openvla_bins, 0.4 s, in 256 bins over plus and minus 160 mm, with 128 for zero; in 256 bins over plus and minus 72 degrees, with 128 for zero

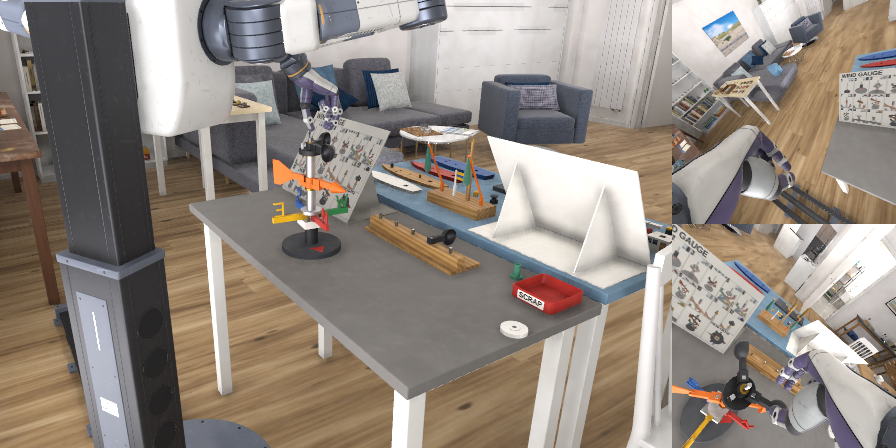R -39 -240 1347, 1 94 34, 87 -18 46, 29, tips 15 25 125, 24 69 126, 6 69 125, -10 40 66, -21 39 60. L -520 -497 1529, 14 93 34, -13 36 -92, 0, tips 15 -38 125, 16 -56 126, 6 -44 74, -10 -40 66, -22 -39 59. Base. Camera 598, 0 -93 -36

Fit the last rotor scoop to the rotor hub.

143 124 125 128 118 124 94 128 125 128 128 130 128 128 131 128 128 128 128 128 128 128 128 128 128 128 128 128 1 128 128 128 128 128 128 128 128 128 128 128 128 128 128 128 128 128 128
